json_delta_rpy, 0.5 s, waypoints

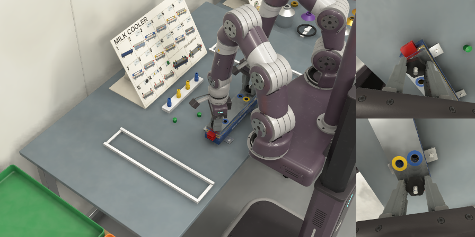R 299 -118 84, 0 0 -100, 99 -15 0, 34. L 299 112 85, 0 0 -100, 72 -69 0, 34. Base. Camera -336 1187 1445, 41 -55 -73, -80 -60 0

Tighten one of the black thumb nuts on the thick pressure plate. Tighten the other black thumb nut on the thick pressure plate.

{"right": {"position": {"x": -0.4, "y": 0.2, "z": 0.2}, "rotation": {"roll": 0.0, "pitch": 0.0, "yaw": -50.2}, "grip": 0.23}, "left": {"position": {"x": -0.4, "y": 0.2, "z": -0.8}, "rotation": {"roll": 0.4, "pitch": 0.0, "yaw": -50.0}, "grip": 0.23}}
